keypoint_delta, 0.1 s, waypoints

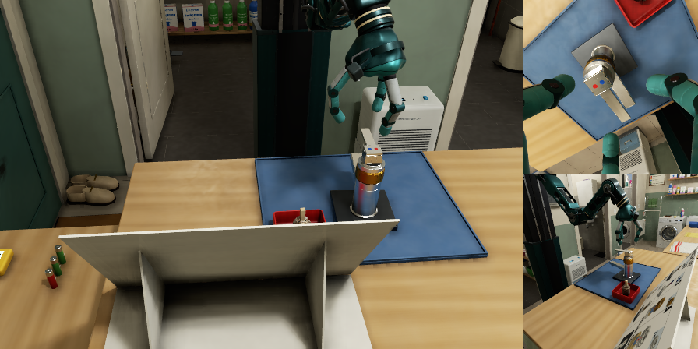R 192 422 768, 0 100 1, -47 0 88, 79, tips 0 -48 152, 41 24 152, -42 24 152. Base. Camera 1546, 0 58 81, 100 0 0

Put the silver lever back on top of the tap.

done
